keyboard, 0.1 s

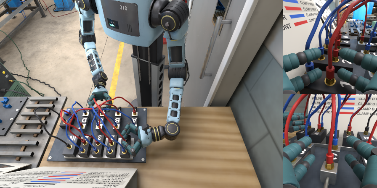R -243 659 466, 17 -1 -99, -98 -4 -17, 57, tips 18 -38 131, 19 35 131, -19 35 132, -19 -35 131. L -125 645 286, -99 2 -17, -17 0 99, 24, tips 19 21 109, 19 -20 109, -19 -20 109, -19 20 109. Base. Camera 1591, -4 77 64, 100 6 0

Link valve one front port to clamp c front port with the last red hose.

R> z5 index 0 -1 0 L> z2 index 0 1 0
